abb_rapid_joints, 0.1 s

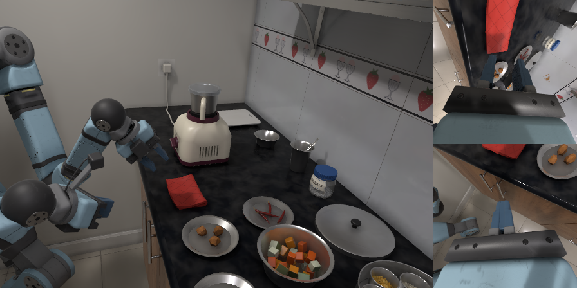R joints 47 14 -54 98 -113 62 -21, 571 89 111, 12 81 -57, 99 -14 0, 0. L joints 24 -5 -8 119 -36 -112 122, 568 287 133, 45 46 -77, 53 55 64, 32. Torso joints 266. Camera 982 -308 558, -34 82 -46, 90 42 8
T_ROB_R: MoveAbsJ [47.4,14.1,-53.6,98.5,-112.6,61.6,-21.2], vmax, fine, tool0;
T_ROB_R: g_MoveTo 0.0;
T_ROB_L: MoveAbsJ [23.7,-5.5,-8.1,118.8,-36.3,-112.3,121.7], vmax, fine, tool0;
T_ROB_L: g_MoveTo 32.4;
Set_torso [266.5];

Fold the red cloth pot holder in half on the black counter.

T_ROB_L: MoveAbsJ [23.9,-6.0,-8.0,118.8,-37.0,-112.2,121.2], vmax, fine, tool0;
